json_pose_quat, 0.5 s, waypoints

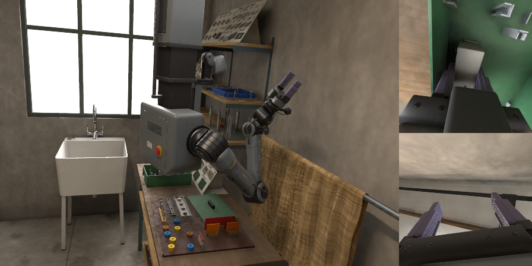R 394 -308 843, 26 -46 85, 53 80 27, 94. L 380 715 46, 0 0 -100, -29 -96 0, 40. Base. Camera -663 -1129 914, 57 78 -25, 82 -57 8
{"right": {"position": [0.394, -0.308, 0.843], "rotation": [0.930, 0.195, 0.191, -0.246], "gripper": 0.094}, "left": {"position": [0.380, 0.715, 0.046], "rotation": [0.001, 0.989, -0.145, -0.001], "gripper": 0.040}, "base": [0.000, 0.000, 0.000]}

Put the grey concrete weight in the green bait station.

{"left": {"position": [0.378, 0.716, 0.033], "rotation": [0.000, 0.989, -0.145, 0.000], "gripper": 0.000}}
